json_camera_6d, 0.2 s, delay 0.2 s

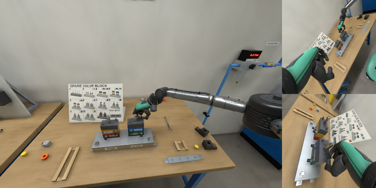R 3 149 600, 1 86 52, -94 -17 30, 2, tips 18 34 107, 18 60 108, 6 44 74, -10 40 66, -21 39 60. L -355 70 178, 0 85 52, -40 47 -78, 12, tips 17 -28 106, 17 -67 108, 6 -44 74, -10 -40 66, -21 -39 59. Base. Camera 600, 1 -85 -52
{"right": {"position": [0.003, 0.149, 0.600], "rotation": [-0.343, 0.488, -0.802, -0.939, -0.173, 0.297], "gripper": 0.002, "thumb": [0.018, 0.034, 0.107], "index": [0.018, 0.060, 0.108], "middle": [0.006, 0.044, 0.074], "ring": [-0.010, 0.040, 0.066], "little": [-0.021, 0.039, 0.060]}, "left": {"position": [-0.355, 0.070, 0.178], "rotation": [0.915, 0.213, -0.343, -0.404, 0.474, -0.782], "gripper": 0.012, "thumb": [0.017, -0.028, 0.106], "index": [0.017, -0.067, 0.108], "middle": [0.006, -0.044, 0.074], "ring": [-0.010, -0.040, 0.066], "little": [-0.021, -0.039, 0.059]}, "base": [0.000, 0.000, 0.000]}

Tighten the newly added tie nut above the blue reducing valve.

{"right": {"position": [0.003, 0.150, 0.600], "rotation": [-0.592, 0.416, -0.690, -0.806, -0.306, 0.507], "gripper": 0.000, "thumb": [0.020, 0.053, 0.095], "index": [0.022, 0.040, 0.095], "middle": [0.006, 0.044, 0.070], "ring": [-0.010, 0.040, 0.061], "little": [-0.020, 0.040, 0.055]}, "left": {"position": [-0.356, 0.070, 0.178], "rotation": [0.915, 0.213, -0.344, -0.404, 0.474, -0.783], "gripper": 0.012, "thumb": [0.017, -0.028, 0.106], "index": [0.017, -0.066, 0.108], "middle": [0.006, -0.044, 0.075], "ring": [-0.010, -0.040, 0.065], "little": [-0.021, -0.039, 0.059]}, "base": [0.000, 0.000, 0.000]}
